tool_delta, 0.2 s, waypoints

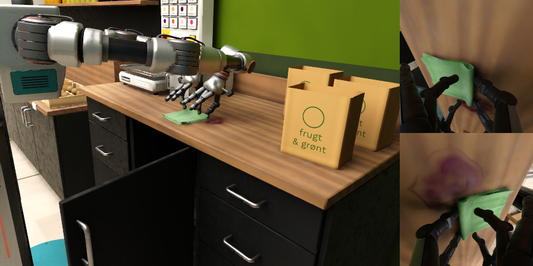R 25 355 1226, -40 92 -5, -67 -33 -67, 29, tips 0 -24 145, 23 100 131, 0 22 146, -23 101 131. L -36 354 1296, -13 92 -38, 77 33 55, 28, tips 0 24 145, 23 -101 131, 0 -22 147, -23 -102 130. Base. Camera 1264, 1 34 94, 100 -2 0

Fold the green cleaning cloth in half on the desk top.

R501478494514500500502t500498500i500501499m500501500r500502498 L502522493485499500501t500501500i500499499m500499500r500499499 B499500500
